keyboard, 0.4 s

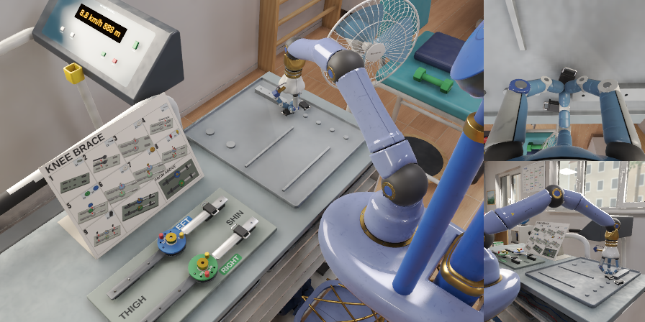R 183 1105 1338, 0 100 0, -31 0 95, 4, tips 0 -10 133, 8 5 133, -8 5 133. Base. Camera 1138, 1 72 69, 100 -1 0

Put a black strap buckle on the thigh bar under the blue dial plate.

> f10
